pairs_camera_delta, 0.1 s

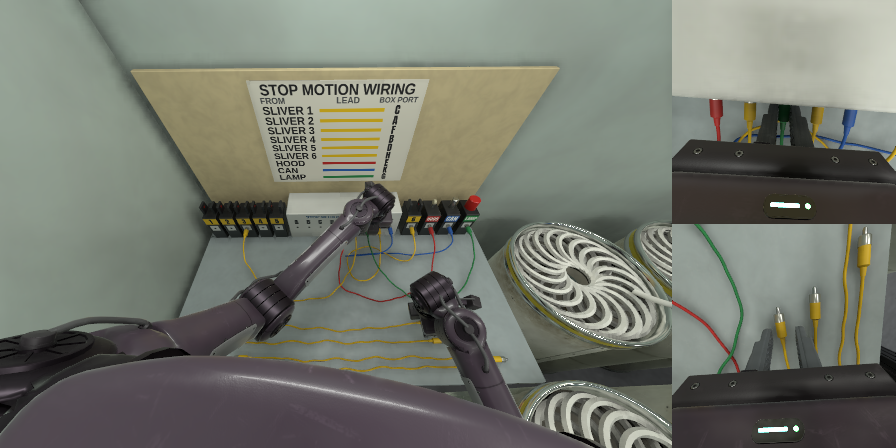R 245 261 606, 26 60 76, 1 78 -62, 27. L 107 22 761, -1 40 92, 100 -1 1, 13. Base. Head 10 52. Camera 680, 0 -62 -79

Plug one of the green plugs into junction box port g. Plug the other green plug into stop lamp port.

R: position x=+0 y=-1 z=+1 rotation rx=-0.1 ry=+0.0 rz=+0.0 | L: position x=-1 y=-4 z=+3 rotation rx=+0.8 ry=+0.2 rz=-0.3 grip=-13 | base forward=+0 left=+0 turn_left=+0.0
